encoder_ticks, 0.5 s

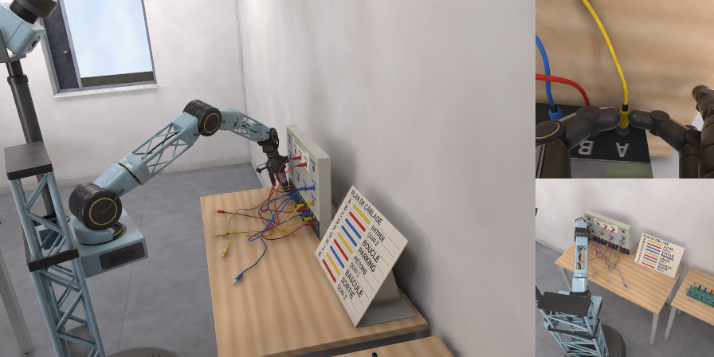R joints -11 62 16 60 -29 51 -38, 954 260 46, 23 -7 -97, 29 96 0, 8, tips 0 -17 159, 30 95 177, 0 14 161, -30 94 176. Torso joints 471. Base. Camera -82 -1439 888, 45 81 -37, 86 -51 -7
1924,2754,2235,2729,1713,2625,1611,8,0,-17,159,30,95,177,0,14,161,-30,94,176,471,0,0,2048

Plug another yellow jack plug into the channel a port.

1879,2758,2189,2728,1694,2653,1685,0,0,-12,158,30,125,157,0,9,160,-30,124,156,471,0,0,2048
